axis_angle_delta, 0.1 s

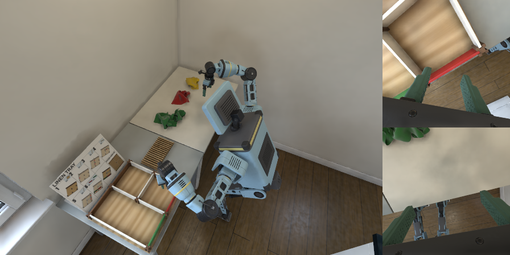R 473 -266 1120, 0 0 -100, 0 -100 0, 110. L 378 517 989, 0 0 -100, -71 -71 0, 50. Base. Camera 49 955 2191, 26 -59 -77, -89 -45 4

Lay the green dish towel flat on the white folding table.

right position: 0.0 0.0 0.0
left position: 0.0 0.0 0.0
base: 0.1 -3.3 0.0
